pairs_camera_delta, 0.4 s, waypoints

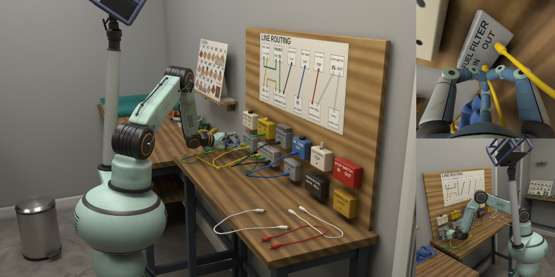R 156 29 2154, 92 11 38, -21 96 21, 0, tips 0 -4 130, 7 4 130, -7 4 130. Base. Camera 714, -2 -96 -29

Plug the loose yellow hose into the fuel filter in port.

position x=+7 y=-2 z=+3 grip=+4 thumb thumb_x=+0 thumb_y=+13 thumb_z=-10 index index_x=-19 index_y=-11 index_z=-16 middle middle_x=+17 middle_y=-9 middle_z=-16 | base forward=+0 left=+0 turn_left=+0.0
